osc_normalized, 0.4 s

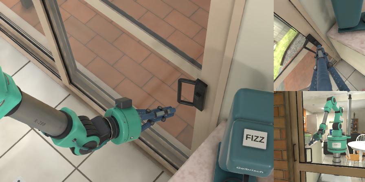R 659 -281 1015, 86 -29 -43, -28 -96 9, 2. Camera 180 -670 2204, 34 37 -86, 67 -74 -5

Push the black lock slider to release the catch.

[0.188, -0.017, -0.103, 0.003, -0.368, 0.304, 1.00]
